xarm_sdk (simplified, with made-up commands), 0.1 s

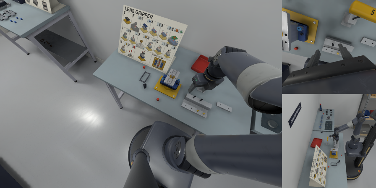R 372 59 121, 0 0 -100, 57 -82 0, 63. Base. Head 30 64. Camera -6 184 611, 38 22 -90, 50 -87 0
arm.set_servo_cartesian([371.9, 58.8, 120.7, 180.0, -0.3, 34.6])
arm.set_gripper_position(490)
base.move(0.0, 0.0, 0.0)
head.move(30.1, 64.1)

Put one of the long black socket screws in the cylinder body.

arm.set_servo_cartesian([370.6, 39.9, 97.4, 179.5, -0.2, 40.1])
base.move(-0.1, 0.2, 0.0)
head.move(30.0, 64.0)
